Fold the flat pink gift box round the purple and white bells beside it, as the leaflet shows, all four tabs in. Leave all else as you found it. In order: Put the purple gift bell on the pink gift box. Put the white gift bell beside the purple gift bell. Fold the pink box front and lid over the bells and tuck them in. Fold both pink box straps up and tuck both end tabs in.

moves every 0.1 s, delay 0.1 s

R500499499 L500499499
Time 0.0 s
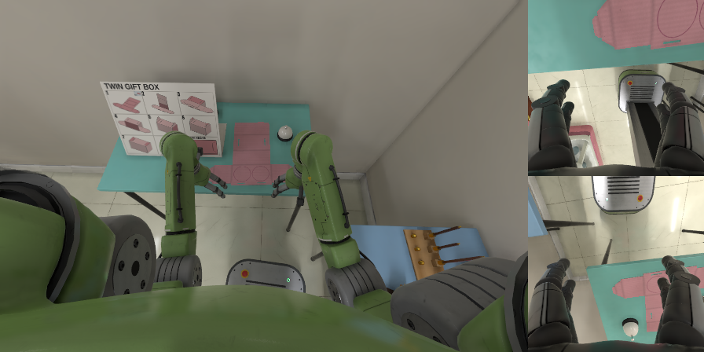C563 R526664320500600500401500512126t518426647i518574647m482574647r482426647e547627251 L444675328500600500599500488126t518574647i518426647m482426647r482574647e452628253

B502500503
B509499513
B518499526
B527499539
R501502504 B535499550
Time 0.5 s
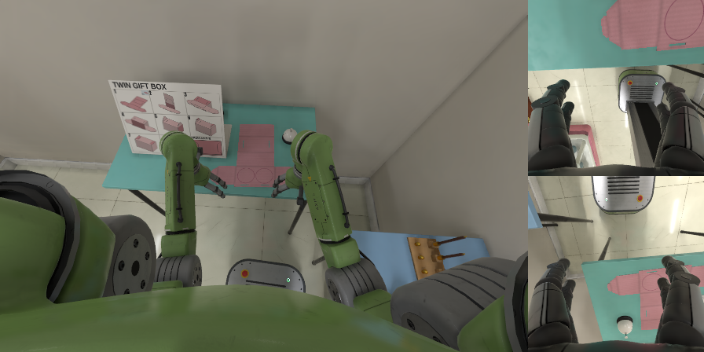C563 R526664321500600500401500512126t518426647i518574647m482574647r482426647e547627253 L444675329500600500599500488126t518574647i518426647m482426647r482574647e452628255

B543498561
B548498569
B552499576
B555499579
B556499581
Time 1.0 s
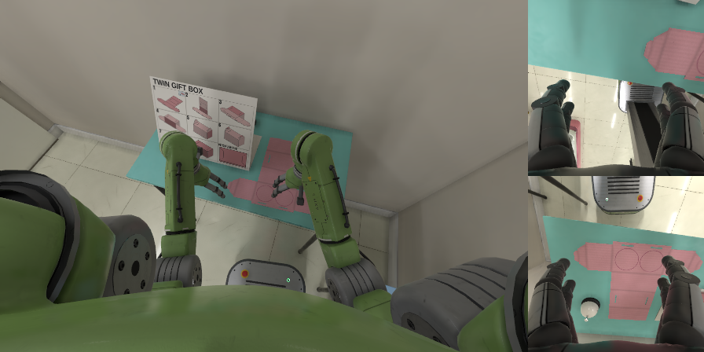C563 R525664320500600500401500512126t518426647i518574647m482574647r482426647e546627247 L444675329500600500599500488126t518574647i518426647m482426647r482574647e451627252

B555499580
B553500578
B550499571
B545499564
B538499555
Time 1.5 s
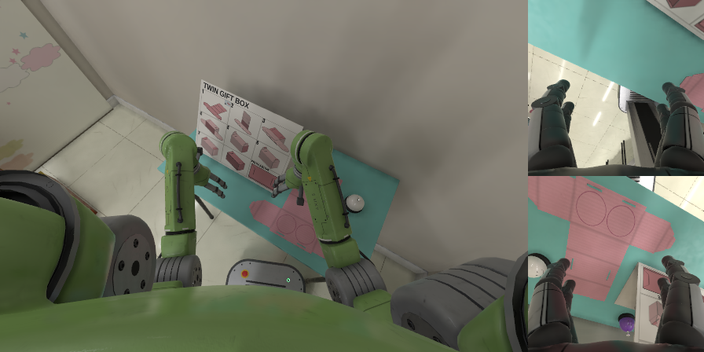C563 R525664320500600500401500512126t518426647i518574647m482574647r482426647e546627246 L444675328500600500599500488126t518574647i518426647m482426647r482574647e451627251

B530499544
B521498531
B512499518
hold
hold
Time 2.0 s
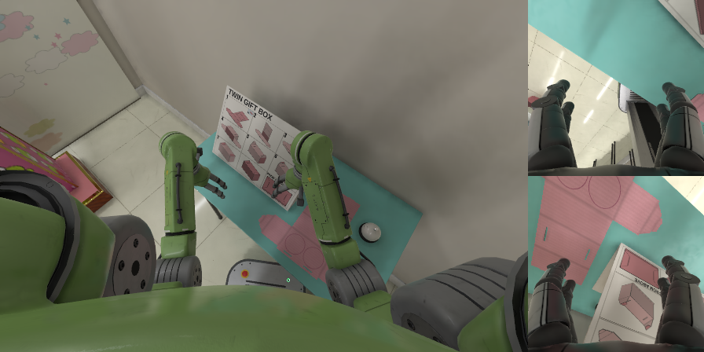C563 R525664319500600500401500512126t518426647i518574647m482574647r482426647e547627249 L444675327500600500599500488126t518574647i518426647m482426647r482574647e452627251

hold
hold
hold
hold
R500495500e500495500 L500495500e500495500
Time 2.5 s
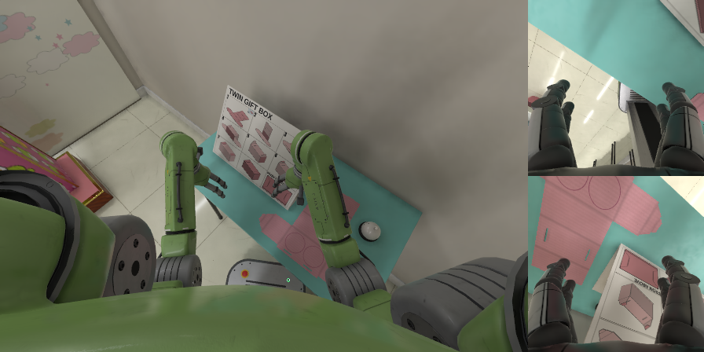C563 R526664320500600500401500512126t518426647i518574647m482574647r482426647e547627251 L444675329500600500599500488126t518574647i518426647m482426647r482574647e452627253

R500487498e500488500 L500487498e500488500
R500480497e500481500 L500479498e500481500
R500478498e500479500 L500478498e500478500
R500481499e500481500 L500482499e500481500
R500490500 L500491499
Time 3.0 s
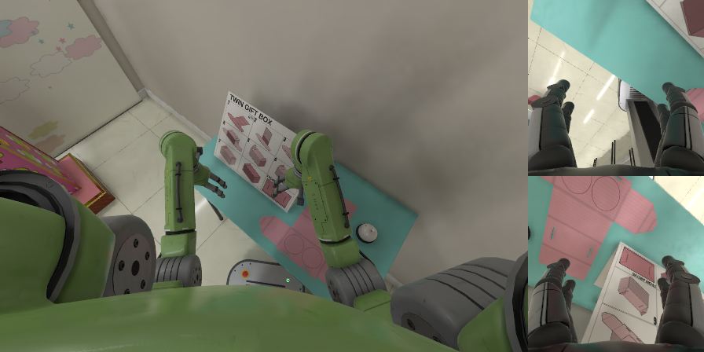C563 R525664320500600500401500512126t518426647i518574647m482574647r482426647e547628251 L444675329500600500599500488126t518574647i518426647m482426647r482574647e452628254

hold
R501500499
hold
hold
R520501493t500502500i500499500m500499500r500501500e505497489
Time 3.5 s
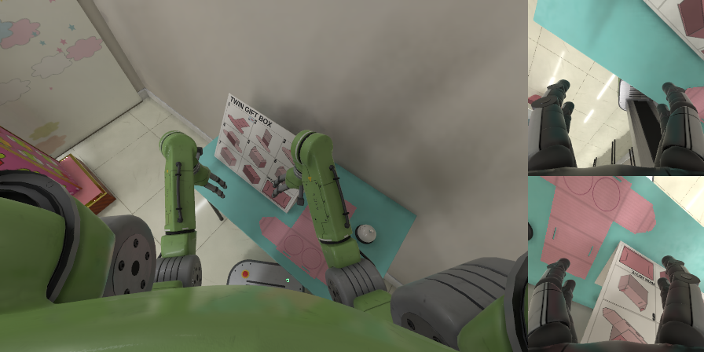C563 R526664320500600500401500512126t518426647i518574647m482574647r482426647e547627250 L444675328500600500599500488126t518574647i518426647m482426647r482574647e452627253

R539504487500501500500t500505500i500495500m500495500r500505500
R550505483500502500500 L501499499
R550506485500502500500t500506500i500494500m500494500r500506500
R548506491500502499500t500509500i500491500m500491500r500509500
R546507499500502499500t500506502i500490503m500490503r500510503
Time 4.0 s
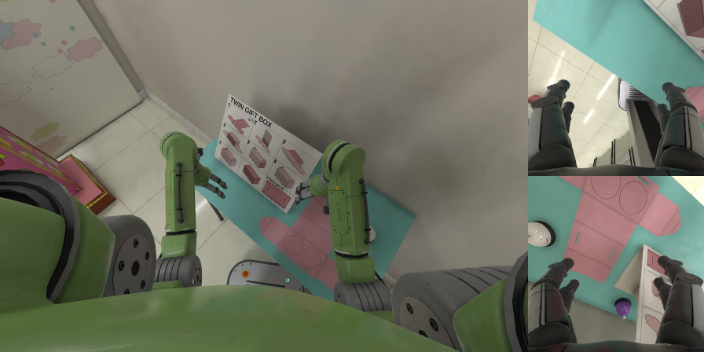C563 R546667315499600500401499515117t518433647i518567647m482567647r482433647e549627242 L444676329500600500599500488126t518574647i518426647m482426647r482574647e451628253

R542508510t500498500i500500499m500500499r500500499
R539509520t500499499i500498499m500498499r500502499
R535510531t500501498i500500498m500500498r500500498
R533510539t500504499i500497499m500497499r500503499
R531509543t500505500i500497500m500497500r500503500
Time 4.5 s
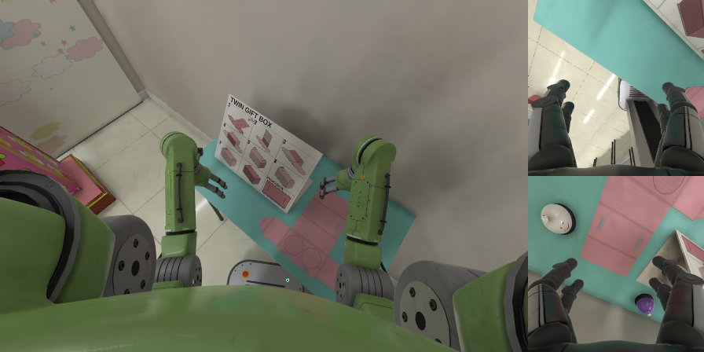C563 R566672324499600499401499516107t518438646i518560647m482560647r482440647e551628249 L444676329500600500599500488126t518574647i518426647m482426647r482574647e452628253

R527509543t500505501i500493501m500493501r500507501
R519509541t500517502i500476501m500476501r500524501
R511508538t500502500i500499500m500499500r500501500
R500508536t500507500i500490500m500490500r500511500
R490508536t500494499i500511499m500511499r500489499
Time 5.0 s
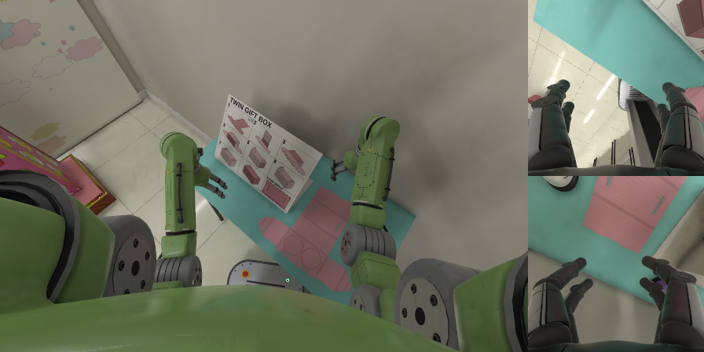C563 R576678346500600499401500516084t518448647i518548648m482548648r482452648e557627273 L444676328500600500599500488126t518574647i518426647m482426647r482574647e451628253

R480508535
R473508533
R469508531
R469508529
R470507527
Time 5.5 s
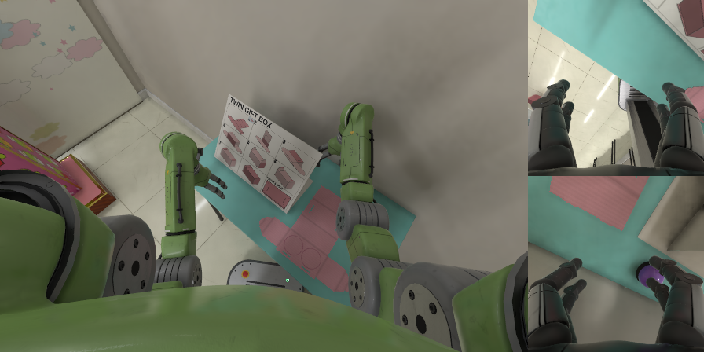C563 R563683363500600499401500516095t518444647i518556647m482556647r482444647e555623287 L444676328500600500599500488126t518574647i518426647m482426647r482574647e451628253

R472506525
R473504523
R473502521
R475502519
R477501516
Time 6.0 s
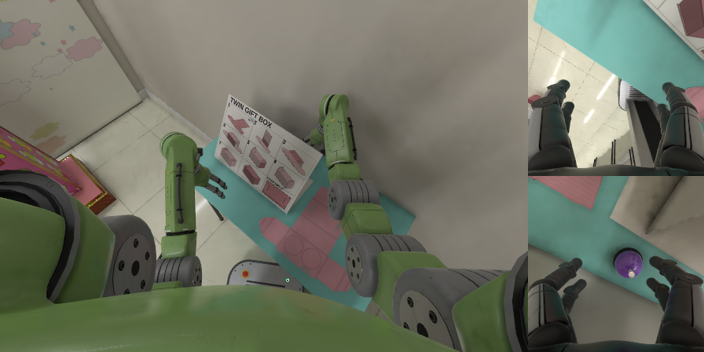C563 R551685374500600499401500516096t518444647i518556647m482556647r482444647e551619296 L444676328500600500599500488126t518574647i518426647m482426647r482574647e451628252

R485500509
hold
hold
hold
hold
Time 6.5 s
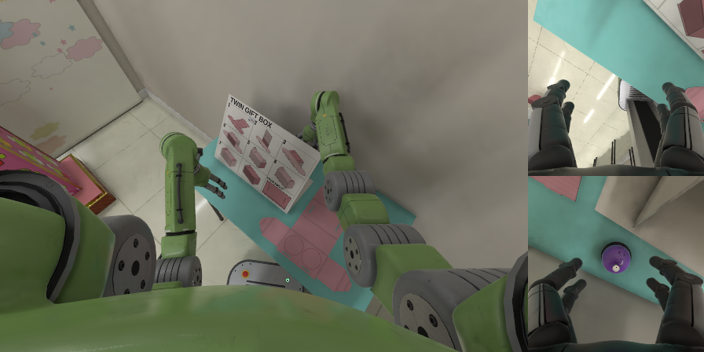C563 R546686377500600500401500516096t518444647i518556647m482556647r482444647e548616300 L444676328500600500599500488126t518574647i518426647m482426647r482574647e452628252

hold
hold
Re500494500
hold
hold
R501499498
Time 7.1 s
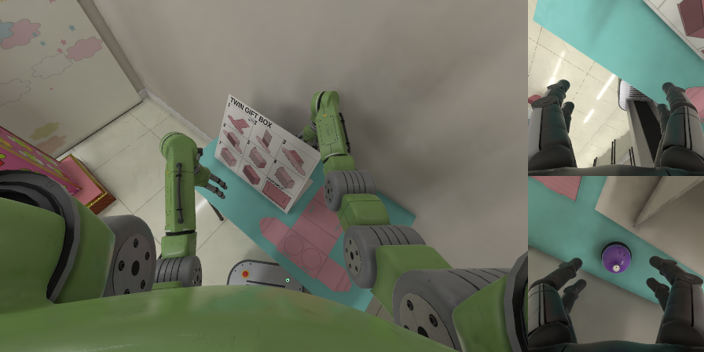C563 R546686377500600500401500516096t518444647i518556647m482556647r482444647e548615300 L444676328500600500599500488126t518574647i518426647m482426647r482574647e452628252

hold
R501505499
R500517500
R500525501
R500526501
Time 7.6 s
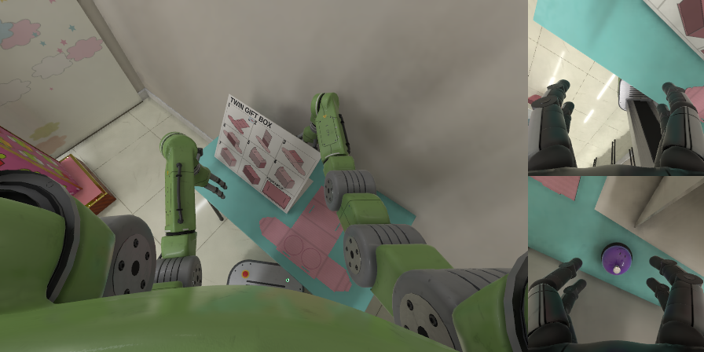C563 R546690378500600499401500516096t518444647i518556647m482556647r482444647e548615302 L444676328500600500599500488126t518574647i518426647m482426647r482574647e452628253

R501523500t500502500i500498500m500498500r500502500
R500521499
R500519499i500501500m500501500r500499500
R500518499t500508500i500491501m500491501r500509501
R501513499t500501500i500498500m500498500r500502500
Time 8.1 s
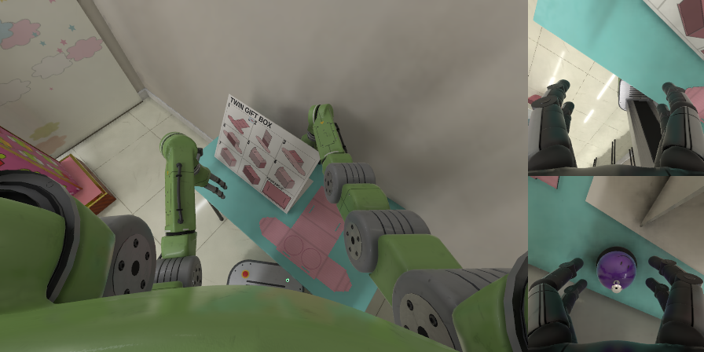C563 R546702378500600499401500516093t518446647i518555647m482555647r482445647e548612306 L444676328500600500599500488126t518574647i518426647m482426647r482574647e452628252

R500506499t500505500i500491500m500491500r500509500
Rt500514499i500478498m500478498r500522498
Rt500498500i500502500m500502500r500498500
Rt500497500i500502500m500502500r500498500
Ri500505500m500505500r500495500
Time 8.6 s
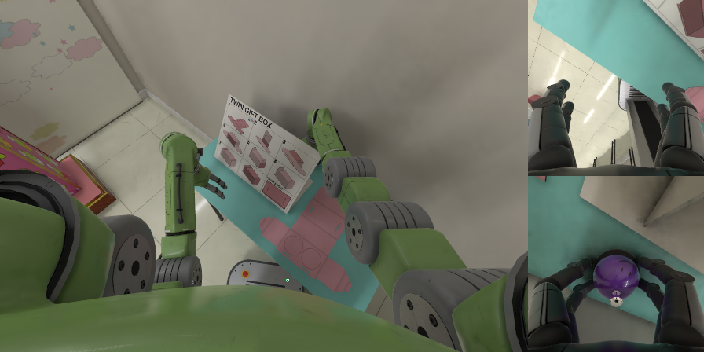C563 R546705378500600500401500516065t518457647i518539647m482539647r482461647e548612307 L444676328500600500599500488126t518574647i518426647m482426647r482574647e452628252

Rt500501499i500496499m500496499r500504499
Rt500507500
Rt500511500i500495500m500495500r500505500
Rt500505500i500495500m500495500r500505500
Rt500505500
Rt500507499i500490499m500489499r500510499
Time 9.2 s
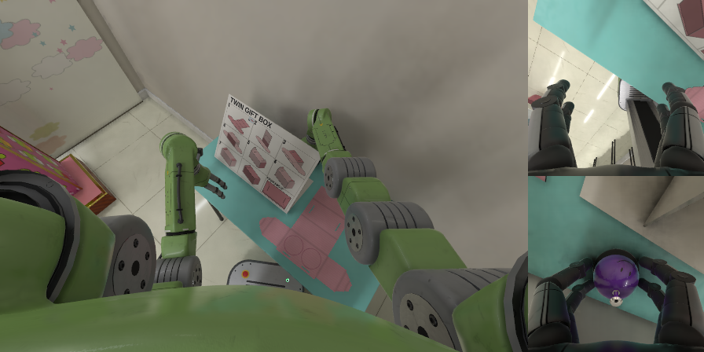C563 R546705378500600500401500516063t518460647i518539647m482539647r482461647e548612307 L444676328500600500599500488126t518574647i518426647m482426647r482574647e452628252

Rt500502500i500499500m500499500r500501500
hold
Rt500506499i500492499m500491499r500509499
Rt500521495i500471492m500471492r500529492
Rt500533489i500455482m500454482r500546482
Rt500536486i500451477m500450477r500550477
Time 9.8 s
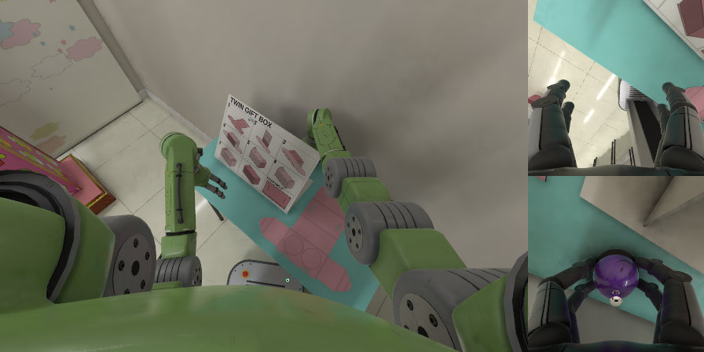C563 R546705378500600500401500516050t519467646i518533646m482535646r482465646e548612307 L444676328500600500599500488126t518574647i518426647m482426647r482574647e452628252

hold
Rt499534487
hold
Rt499533488
hold
R501497498 L500499499500502500500t500498500i500503500m500503500r500497500
R501487498 L501498499500510500500t500494502i500509503m500509503r500491503
R502476498 L503496499500519500500t500498500i500502500m500502500r500498500
R502470497 L504495499500526500500t500497501i500505501m500505501r500495501
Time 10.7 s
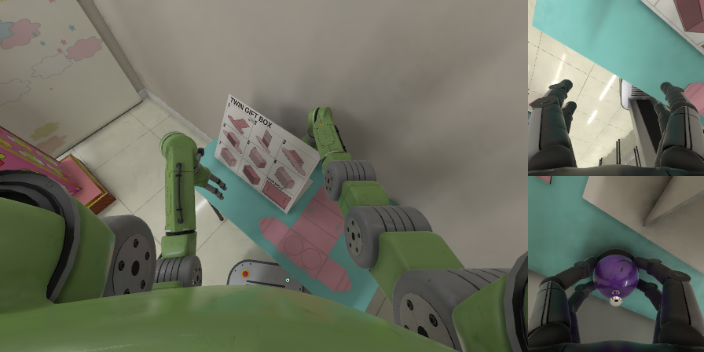C563 R547700378500600500401500516049t520468646i518533646m482535646r482465646e548614304 L444675328500600500597500474123t518570648i518431648m482431648r482569648e452628252

R502469496 L503495499500529500500t500488503i500519504m500519504r500481504
R505470494 L504495499500533500500t500497499i500501499m500501499r500499499e500507504
R509471491 L504494500500536500500t500500498i500498498m500498498r500502498
R515477484 L505493500500538500500t500502498i500494497m500494497r500506497
R522482478 L505493500500540500500t500496501i500506501m500506501r500494501
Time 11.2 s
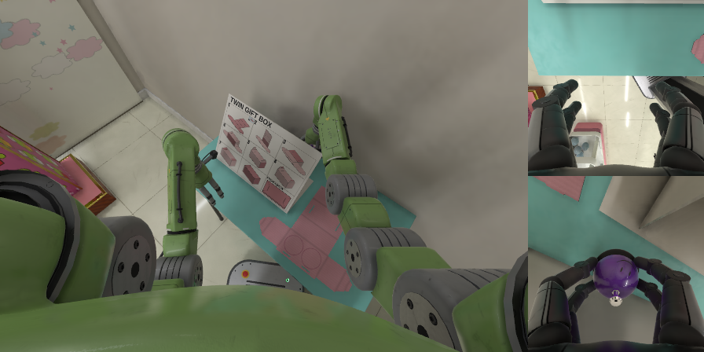C563 R549687376500600501401500516049t520468646i518533646m482535646r482465646e549617299 L446673328500600500570500429114t518566647i518436648m482436648r482564648e451629253

R530488470 L505493499500543500500t500481502i500528502m500528502r500472502
R536489465 L505493499500545500500t500495499i500501499m500501499r500499499
R538490462t498532488i501453478m501451478r501548478 L506492499500546500500i500496497m500496497r500504497
R537489461 L506492500500548500500t500501499i500499498m500499498r500501498
R531489460 L506492500500549500500t500503500i500497499m500497499r500503499
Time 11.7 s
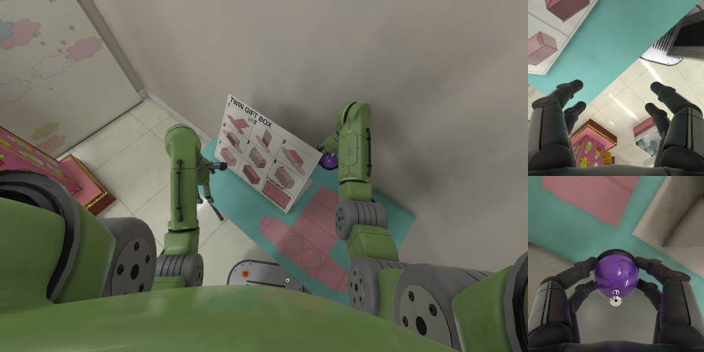C563 R565680360500600501401500516049t520468646i518532646m482535646r482465646e555624285 L449669329500600500499500400098t518558647i518443647m482443647r482557647e451630255

R523488459499498500500 L505492500500550500500t500497499i500502499m500502499r500498499
R512487458499490500500 L505492500500550500500t500497499
R503487456499481499500t499531488i501454478m501452478r501548478 L505492500500551500500t500495500
R491487453499474499500i501454478m501452478r501548478 L506492500500551500500i500504500m500504500r500496500
R482486452499470500500i501454478m501452478r501548478 L505492499499551500500t500489500i500516500m500516500r500484500
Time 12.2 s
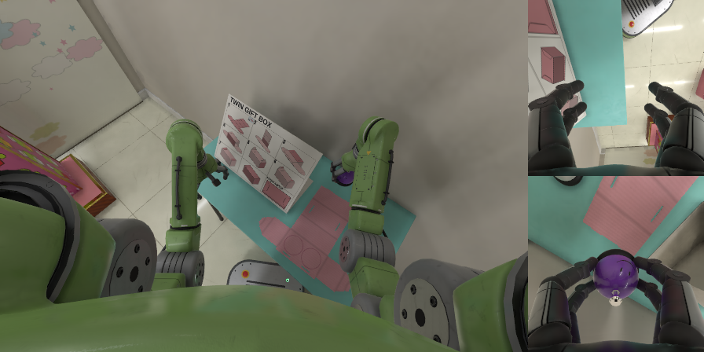C563 R572673337500600502400500493048t520468645i518532646m482535646r482465646e554627262 L452665329500600501416500446090t518553647i518447646m482447646r482553646e451630257

R475485452499468500500i501454478m501452478r501548478 L505492499499551500500t500497500i500504500m500504500r500496500
R471485453499467500500i501454478m501452478r501548478 L505492500500550500500t500499500i500502500m500502500r500498500
R467487458498467500500t498531489i501454478m501452478r501548478 L506492500500550500500t500501500
R464488465498468500500i501454478m501452478r502548478 L506492500500549500500t500498500i500502500m500502500r500498500
R460489475499471500500i502454479m502452479r502548479 L506493500500548500500t500496500
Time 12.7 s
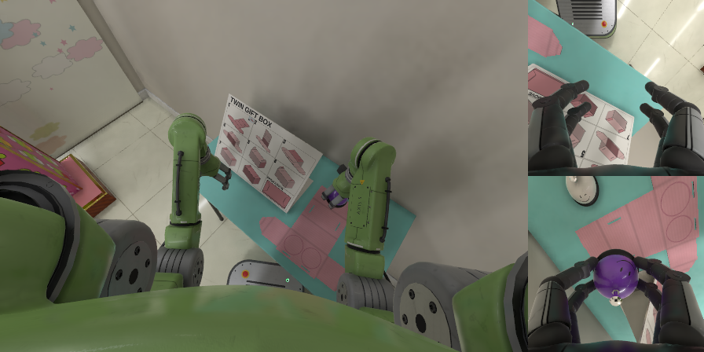C563 R557666315500600501419501441048t520468645i518532646m482535646r482465646e549624241 L455661330500600500405500532078t518548647i518454647m482454647r482546647e452626259

R455490483499475500500i502454479m502452478r502547479 L505493500500546500500t500492500i500512500m500512500r500488500
R450492493499478500500i502454479m502452478r502547479 L505493500500544500500t500481498i500529496m500529496r500471496
R447493500499478500500i502454479m502452478r502547479 L505493500500542500500t500498500i500503500m500503500r500497500
R444493506499478501500t498530489i502454479m502452479r502547479 L504493500501540500500t500501500
R442494508499479501500i502455479m502452479r502547480 L504494500500538499500t500501500i500492501m500492501r500508501
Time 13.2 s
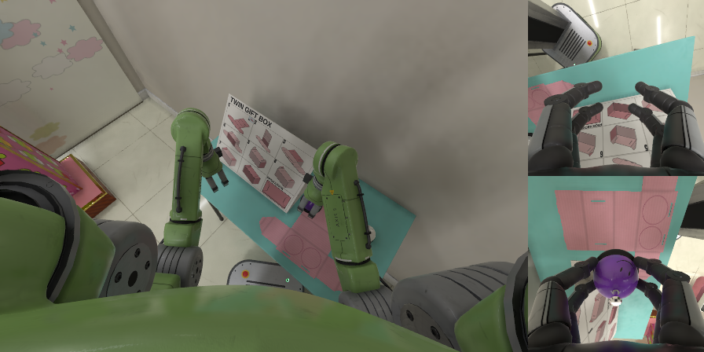C563 R532662312501600500449501414048t520468645i518532646m482534646r482465646e550621240 L458657330500600500454500589057t518539647i518466646m482466646r482534646e452623259

R441494509500479501500i502455479m502452479r502547480 L504495500500535499500t500498500i500497500m500497500r500503500
R441494509500479501500i502455479m502452478r502547479 L504495499500532499500t500498500i500502500m500503500r500498500
R442493509500478501500i502455479m502452478r502547479 L503495499501528497500t500498500i500504500m500504500r500496500
R445493509500480501500i502455479m502452478r502547479 L502495499500524495500t500491499i500514498m500514498r500486498
R464495505501487501500i502455479m502452478r502547479 L500497499500515496500t500498500i500503500m500503500r500497500
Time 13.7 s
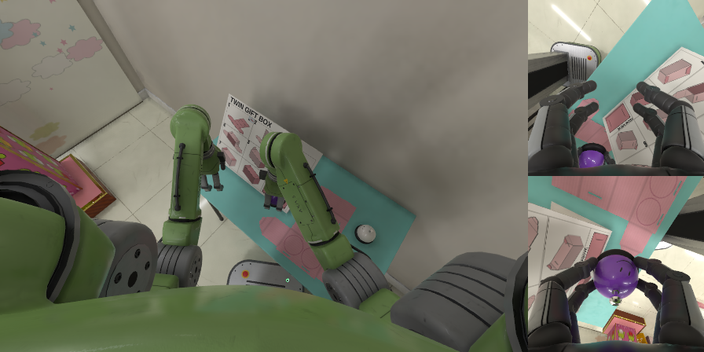C563 R503659317501600500483500401048t519468645i518532646m482534646r482465646e541618254 L459655330504600500507500600049t518534646i518468646m482469646r482532646e452620259

Ri502455479m502452478r502547479 Li500497501m500497501r500503501
Ri502455479m502452478r502547479 Li500494501r500506501
Ri502455479m502452478r502547479 L502499498m500496500
R501499499500500501500i502455479m502452478r502547479
Ri502455479m502452478r502547479
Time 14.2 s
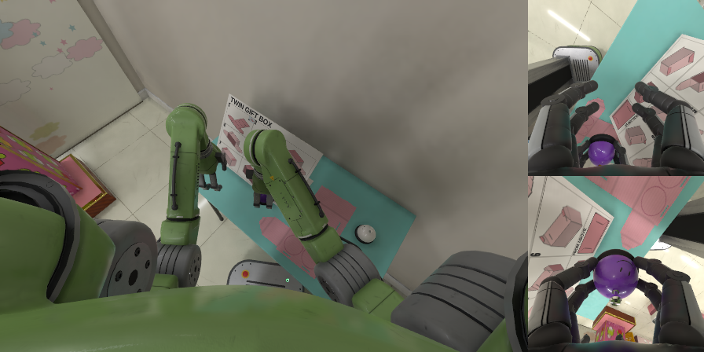C563 R500658318500600500488501401048t519468645i518532646m482534646r482465646e540618256 L460655330506600499512500599052t518534646i518466647m482466647r482534647e452620259

Ri502455479m502452478r502547479
Ri502455479m502452478r502547479 L500499498
Ri502455479m502452478r502547479
Ri502455479m502452479r503547480 L501499498
Ri503455479m503452479r503547480
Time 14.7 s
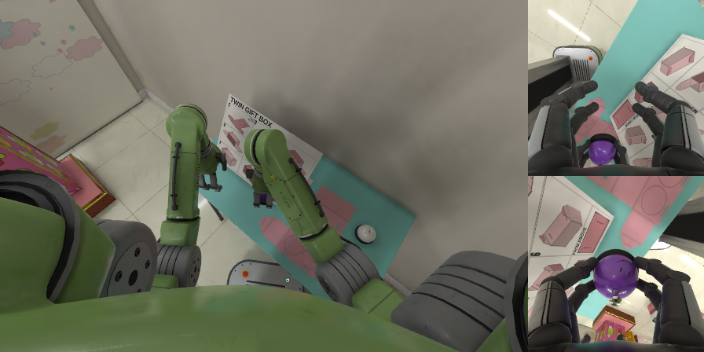C563 R500658318500600500487500401048t519468645i518532646m482534646r482465646e540618255 L460655330506600499512500599052t518534646i518466647m482466646r482534647e452620259

Ri503455479m503452479r503547480
Ri503455479m503452478r503547479 B499500497
Ri503455479m503452478r503547479 B495502487
Ri503455479m503452479r503547480 B491504472
R500499497i503455479m503452479r503547480 B486506457
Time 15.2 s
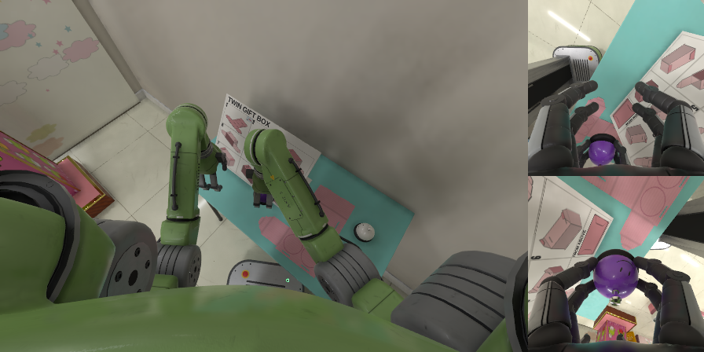C563 R499658317500600500488500401048t519468645i518532646m482534646r482465646e540618254 L460655330505600499512500599052t518534646i518466647m482466646r482534647e452620257

Ri503455479m503452479r503547480 B482507444
Ri503455479m503452478r503547479 B478509434
Ri503455479m503452478r503547479 B476510427
Ri503455479m503452479r503547480 B475511423
Ri503455479m503452479r503547480 B475511422
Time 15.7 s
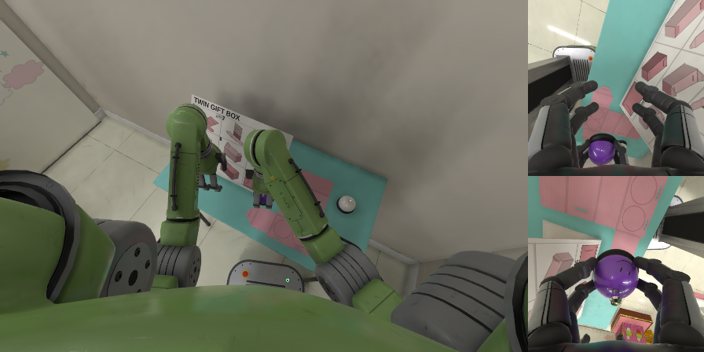C563 R499658317500600500488500401048t519468645i518532646m482534646r482465646e539618258 L460654330505600499512500599052t518534646i518466647m482466646r482534647e451620259

Ri503455479m503452479r503547480 B476511425
Ri503455479m503452479r503547480 B478510432
Ri503455479m503452479r503547480 B481509441
Ri503455479m503452479r503547480 B485506454
Rt498530490i503455479m503452479r503547480 B489504467
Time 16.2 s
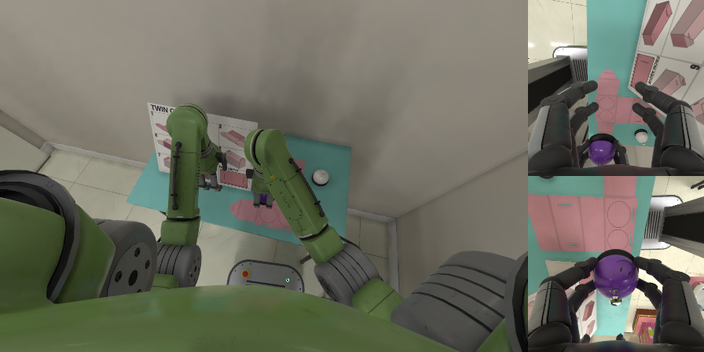C563 R499658318500600500488500401048t519468645i518532646m482534646r482465646e540618258 L460654330505600499512500599052t518534646i518466647m482466646r482534647e452620260

Ri503455479m503452479r503547480 B494502482
Ri503455479m503453479r503547480
Ri503455479m503453479r503547480
Ri503455479m503453479r503547480
Ri503455479m503453479r503546480
